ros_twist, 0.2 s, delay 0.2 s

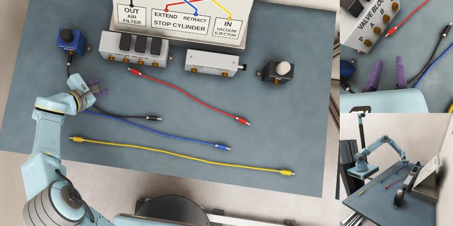R 578 301 79, 53 -56 -64, -73 -69 -1, 30. Camera 389 55 1105, 14 2 -99, 14 -99 0

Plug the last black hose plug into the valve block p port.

twist: {linear: {x: -0.079, y: -0.139, z: -0.010}, angular: {x: 0.04, y: 0.02, z: -0.71}}
gripper: {position: 0.030}
